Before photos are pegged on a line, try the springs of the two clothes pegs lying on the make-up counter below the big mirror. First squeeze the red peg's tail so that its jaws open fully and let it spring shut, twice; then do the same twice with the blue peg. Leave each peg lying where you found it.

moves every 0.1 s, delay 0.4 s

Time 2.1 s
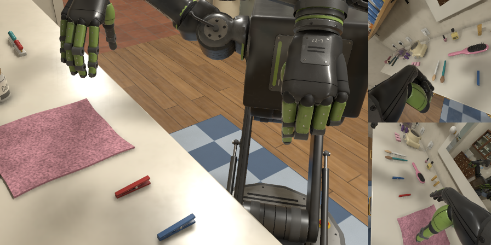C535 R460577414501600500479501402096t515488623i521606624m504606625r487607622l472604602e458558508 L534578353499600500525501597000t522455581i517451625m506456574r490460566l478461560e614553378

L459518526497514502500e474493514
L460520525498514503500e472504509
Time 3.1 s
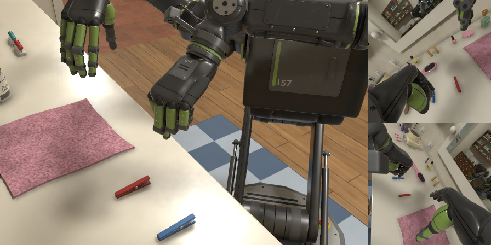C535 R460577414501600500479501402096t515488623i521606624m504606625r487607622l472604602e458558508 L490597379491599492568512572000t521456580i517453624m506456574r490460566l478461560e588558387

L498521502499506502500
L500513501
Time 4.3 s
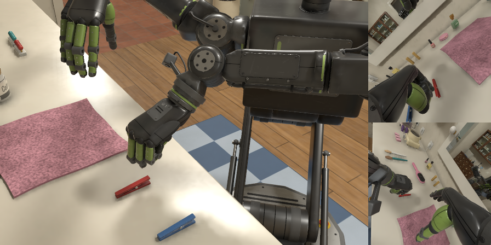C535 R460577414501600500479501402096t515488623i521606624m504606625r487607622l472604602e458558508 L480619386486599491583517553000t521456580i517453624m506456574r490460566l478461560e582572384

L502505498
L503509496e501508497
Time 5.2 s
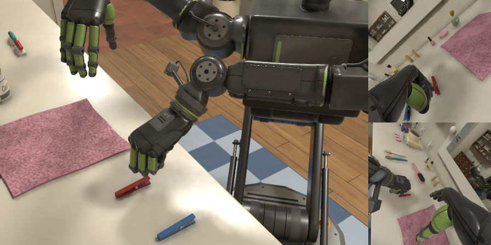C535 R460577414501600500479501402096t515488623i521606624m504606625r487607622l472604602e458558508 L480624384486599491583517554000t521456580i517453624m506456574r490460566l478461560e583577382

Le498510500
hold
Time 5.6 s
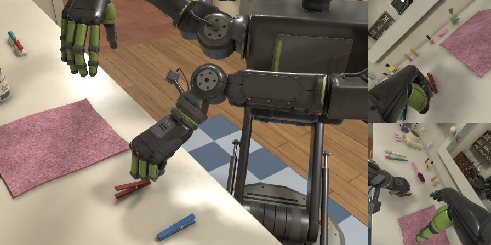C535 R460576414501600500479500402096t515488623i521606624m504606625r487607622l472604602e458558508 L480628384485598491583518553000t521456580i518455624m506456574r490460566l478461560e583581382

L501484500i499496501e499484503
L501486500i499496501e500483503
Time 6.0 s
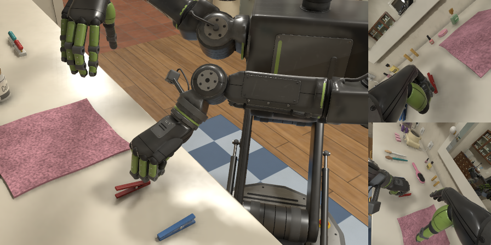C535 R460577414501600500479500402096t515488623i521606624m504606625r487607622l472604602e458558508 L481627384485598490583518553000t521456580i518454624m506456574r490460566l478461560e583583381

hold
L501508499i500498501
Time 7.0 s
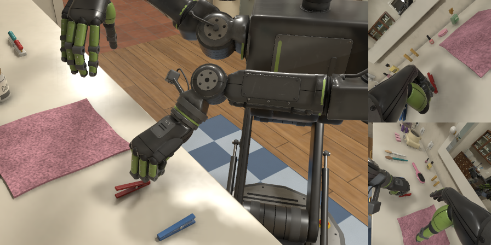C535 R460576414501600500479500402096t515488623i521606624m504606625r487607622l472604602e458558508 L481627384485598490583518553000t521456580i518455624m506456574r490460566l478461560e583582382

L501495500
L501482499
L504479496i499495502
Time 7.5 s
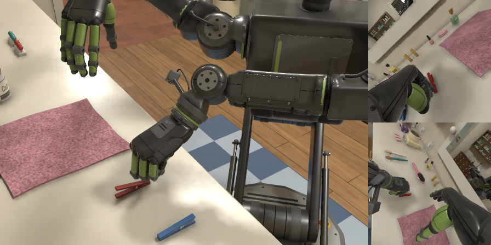C535 R460577415501600500479500402096t515488623i521606624m504606625r487607622l472604602e458558508 L481628384485598490583518553000t521456580i518455624m506456574r490460566l478461560e583582382

L526486472i500501500
L530491467
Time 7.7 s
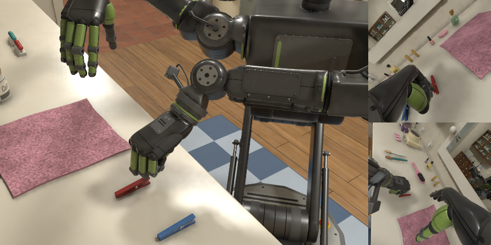C535 R460577414501600500479500402096t515488623i521606624m504606625r487607622l472604602e458558508 L480624384486599491583517553000t521456580i517454624m506456574r490460566l478461560e583579382

L530496467
L527501470i500499500
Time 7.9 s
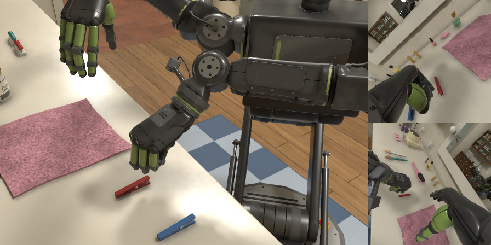C535 R460577414501600500479500402096t515488623i521606624m504606625r487607622l472604602e458558508 L482620383486599491583517553000t521456580i517452625m506456574r490460566l478461560e584577381

L524503474
L519507480
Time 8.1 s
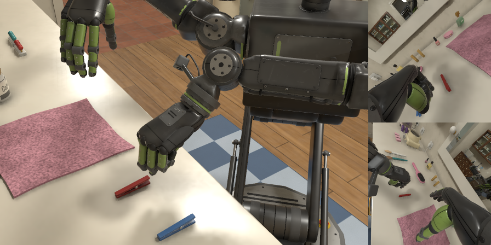C535 R460577414501600500479500402096t515488623i521606624m504606625r487607622l472604602e458558508 L487616377485598491583517554000t521456580i517452625m506456574r490460566l478461560e590576378

L514508485i500498501
L509508491i500498501
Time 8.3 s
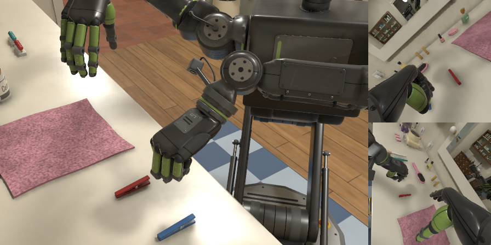C535 R460577414501600500479501402096t515488623i521606624m504606625r487607622l472604602e458558508 L493615370485598491583517554000t521456580i517454624m506456574r490460566l478461560e597576375

L504507496
hold
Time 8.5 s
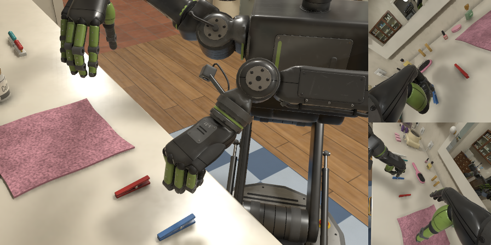C535 R460577414501600500479501402096t515488623i521606624m504606625r487607622l472604602e458558508 L498616364485598491583517553000t521456580i518454624m506456574r490460566l478461560e602576373

L501502500
hold
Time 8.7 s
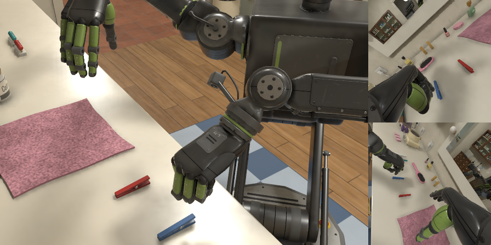C535 R460577414501600500479501402096t515488623i521606624m504606625r487607622l472604602e458558508 L501617360485599491583517553000t521456580i518454624m506456574r490460566l478461560e606578372

hold
hold
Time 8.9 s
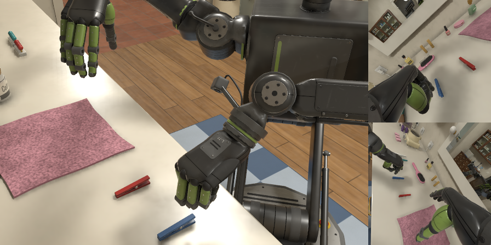C535 R460577414501600500479501402096t515488623i521606624m504606625r487607622l472604602e458558508 L502619359486599491583517553000t521456580i518453624m506456574r490460566l478461560e606579371

L501509501
L501518501
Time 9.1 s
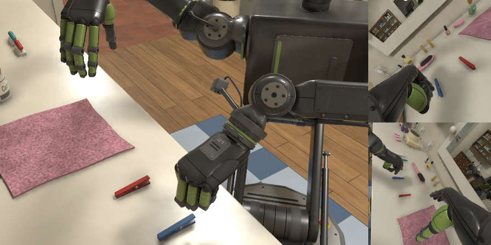C535 R460577414501600500479501402096t515488623i521606624m504606625r487607622l472604602e458558508 L502619359486599491583517553000t521456580i518453624m506456574r490460566l478461560e606579371

L501520501
L501517500
L501515500
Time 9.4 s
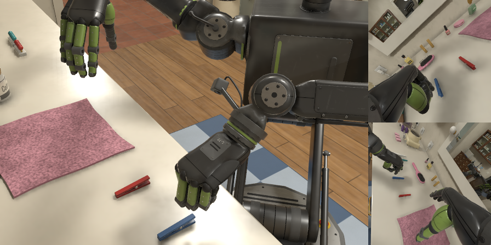C535 R460577414501600500479501402096t515488623i521606624m504606625r487607622l472604602e458558508 L502619359486599491583517553000t521456580i518453624m506456574r490460566l478461560e606579371

L501515500i499499500
L501514500
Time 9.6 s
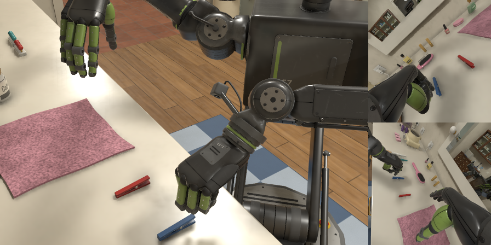C535 R460577414501600500479501402096t515488623i521606624m504606625r487607622l472604602e458558508 L502623360486599491583517553000t521456580i518453624m506456574r490460566l478461560e606580371

hold
Li499497501
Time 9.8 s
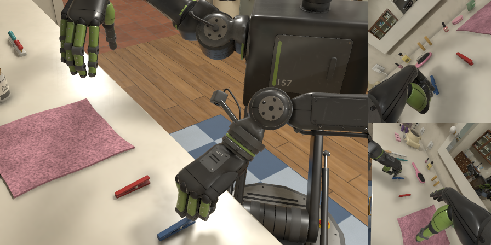C535 R460577414501600500479501402096t515488623i521606624m504606625r487607622l472604602e458558508 L502626360486599491583517553000t521456580i518453624m506456574r490460566l478461560e606582371

L502508500
L502496500i499496501
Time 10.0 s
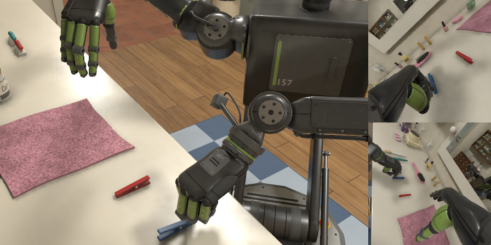C535 R460577414501600500479500402096t515488623i521606624m504606625r487607622l472604602e458558508 L502628360485598490583518553000t521456580i518455624m506456574r490460566l478461560e606583371

L501485500i499496501
L501487500i499496501
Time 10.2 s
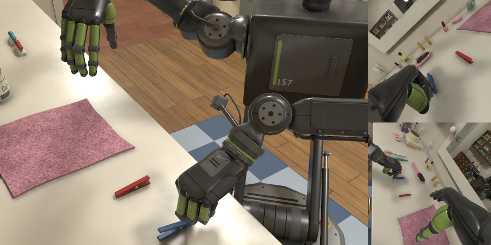C535 R460577415501600500479500402096t515488623i521606624m504606625r487607622l472604602e458558508 L502628360484598490583518553000t521456580i518455623m506456574r490460566l478461560e606584371

L501493500i499497501
Li500498501
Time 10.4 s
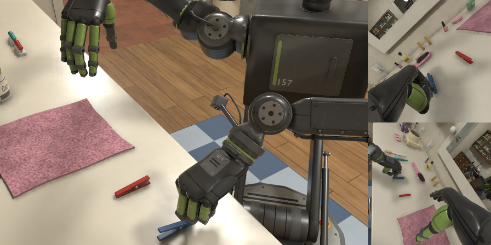C535 R460577414501600500479500402096t515488623i521606624m504606625r487607622l472604602e458558508 L502627360485598490583518553000t521456580i518454624m506456574r490460566l478461560e606584370

hold
L501502500
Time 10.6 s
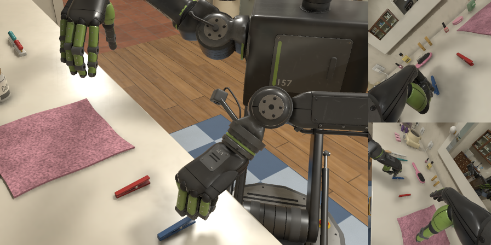C535 R460577414501600500479501402096t515488623i521606624m504606625r487607622l472604602e458558508 L502624360486599491583517553000t521456580i518454624m506456574r490460566l478461560e606582371

L501508500
L501515500
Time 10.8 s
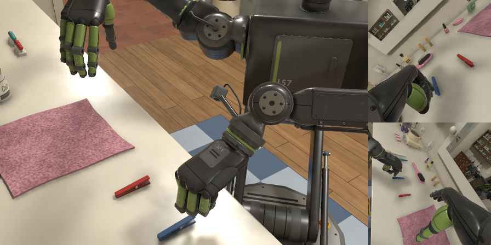C535 R460577414501600500479501402096t515488623i521606624m504606625r487607622l472604602e458558508 L502623360486599491583517553000t521456580i517453624m506456574r490460566l478461560e606581371

L501517500
L501516501
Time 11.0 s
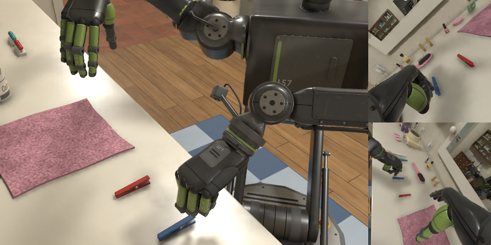C535 R460577414501600500479501402096t515488623i521606624m504606625r487607622l472604602e458558508 L502623360486599491583517553000t521456580i517452625m506456574r490460566l478461560e606580371

L501514501
Li499498501
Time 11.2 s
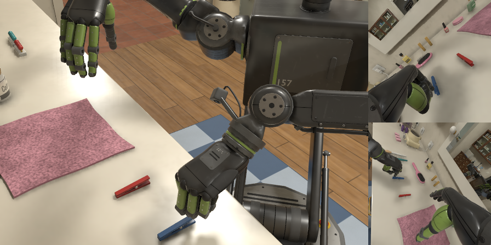C535 R460577414501600500479501402096t515488623i521606624m504606625r487607622l472604602e458558508 L502625360486599491583517553000t521456580i518452625m506456574r490460566l478461560e606581371

hold
L501510500i499497501
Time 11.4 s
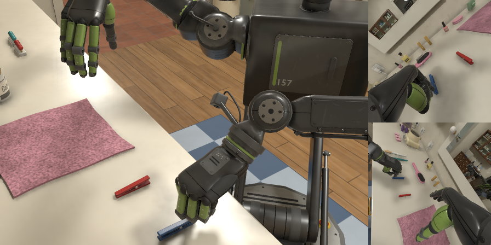C535 R460577414501600500479500402096t515488623i521606624m504606625r487607622l472604602e458558508 L502627359485598490583518553000t521456580i518453624m506456574r490460566l478461560e606583371

hold
L502508500
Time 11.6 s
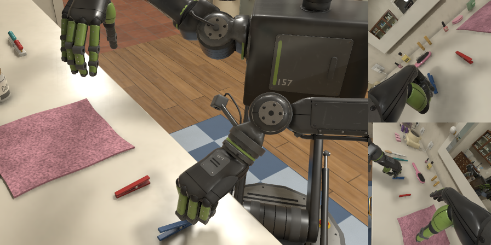C535 R460576415501600500479500402096t515488623i521606624m504606625r487607622l472604602e458558508 L502627360484598490583518553000t521456580i518454624m506456574r490460566l478461560e606583371

L502497500i499496501
L502483500i499496501
L503470501
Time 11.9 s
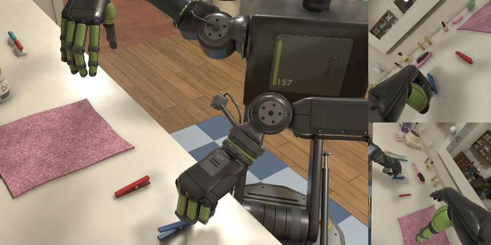C535 R460577414501600500479500402096t515488623i521606624m504606625r487607622l472604602e458558508 L502628360484598490583518553000t521456580i518454624m506456574r490460566l478461560e606583371

L505461503i500498501
L510460506
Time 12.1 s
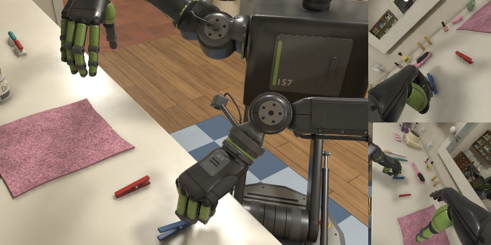C535 R460577414501600500479500402096t515488623i521606624m504606625r487607622l472604602e458558508 L502627360485598490583518553000t521456580i517453624m506456574r490460566l478461560e606583371

L514463508i500499500e509481502
L513473508i500501500
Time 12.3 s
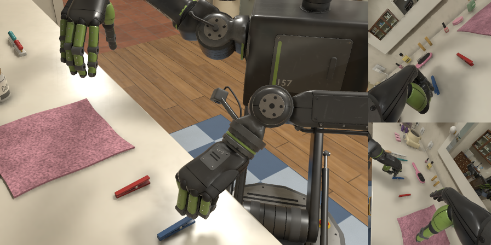C535 R460577414501600500479501402096t515488623i521606624m504606625r487607622l472604602e458558508 L502623360486599491583517553000t521456580i517453624m506456574r490460566l478461560e607581371

L511484507
L506493504
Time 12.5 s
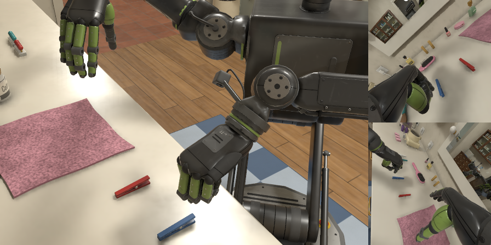C535 R460577414501600500479501402096t515488623i521606624m504606625r487607622l472604602e458558508 L504614360485599491583517554000t521456580i517452625m506456574r490460566l478461560e607576371

L503498501
hold
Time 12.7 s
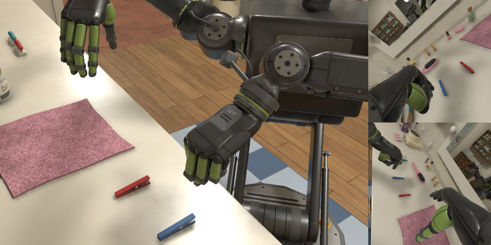C535 R460577414501600500479501402096t515488623i521606624m504606625r487607622l472604602e458558508 L506606362485598491583517554000t521456580i517452625m506456574r490460566l478461560e610573372

hold
hold
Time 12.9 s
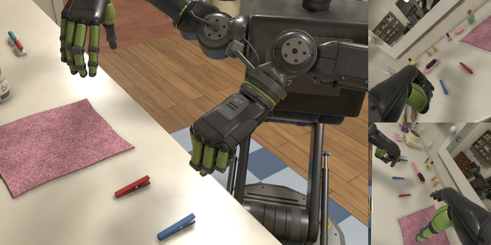C535 R460577414501600500479501402096t515488623i521606624m504606625r487607622l472604602e458558508 L508603364485598491583517554000t521456580i517452625m506456574r490460566l478461560e611571372

Lt500499508i499491502m500500504r500500501
Lt498507527i499477504m500498520r500502513l501502505
Lt496530542i500458503m498477542r498489539l500500526
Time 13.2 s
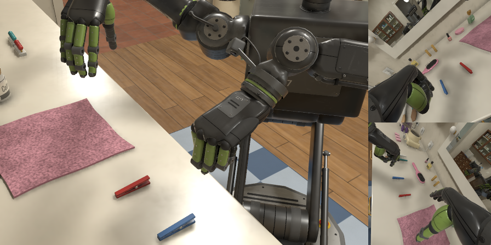C535 R460577414501600500479501402096t515488623i521606624m504606625r487607622l472604602e458558508 L509603364485599491583517553000t521456580i517452625m506456574r490460566l478461560e612570372

Lt494554533i504453498m498445544r497453553l497475546
Lt496548516i505467496m499447529r497436540l493445540
Lt498528501i504483496m500464508r500452517l494441517
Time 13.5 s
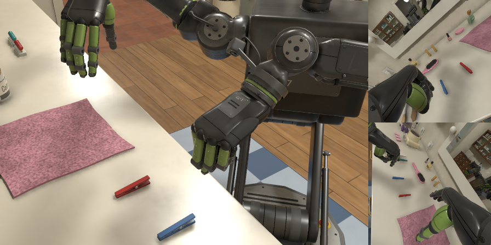C535 R460577414501600500479501402096t515488623i521606624m504606625r487607622l472604602e458558508 L509603364485599491583517554000t521456582i517451625m506456575r490460566l478461560e612570372

Lt500510498m500483500r501478500l499463498
Lr500489498l501485495
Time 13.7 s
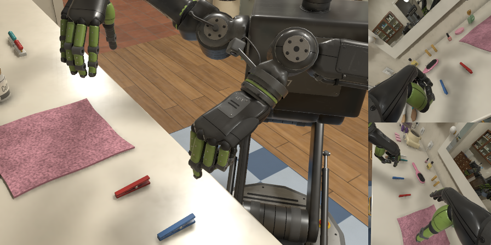C535 R460577414501600500479501402096t515488623i521606624m504606625r487607622l472604602e458558508 L509603364486599491583517554006t519463608i516429629m505453597r490462583l479464568e612570372

Lm500495500l500492496
Ll499494497
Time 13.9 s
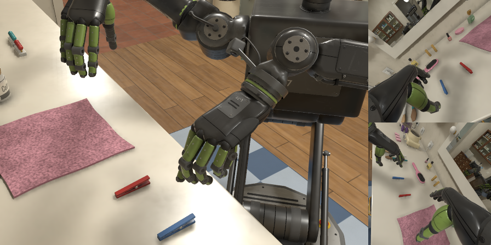C535 R460577414501600500479501402096t515488623i521606624m504606625r487607622l472604602e458558508 L509603363486599491583517554080t515502625i519402626m504411625r487421622l474438607e612570372

hold
hold
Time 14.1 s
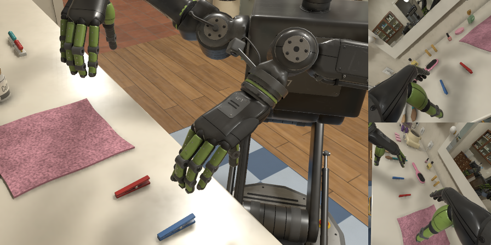C535 R460577414501600500479501402096t515488623i521606624m504606625r487607622l472604602e458558508 L509603363486599491583517554096t515510624i521396625m504399625r488401624l472405607e612570372

hold
hold
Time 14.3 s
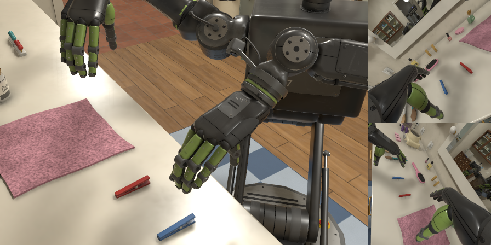C535 R460577414501600500479501402096t515488623i521606624m504606625r487607622l472604602e458558508 L509603364486599491583517554096t515512623i521395624m504394625r487394622l473399604e612570372

hold
hold
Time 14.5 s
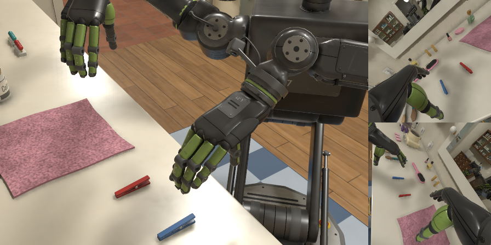C535 R460577414501600500479501402096t515488623i521606624m504606625r487607622l472604602e458558508 L509603364486599491583517554096t515512623i521395624m504394625r487393622l472397603e612570372

hold
hold
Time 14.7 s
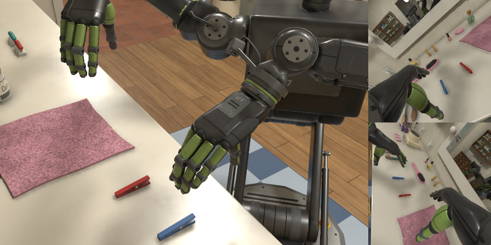C535 R460577414501600500479501402096t515488623i521606624m504606625r487607622l472604602e458558508 L509603364486599491583517554096t515512623i521395624m504394625r487393622l472396602e612570372

hold
hold
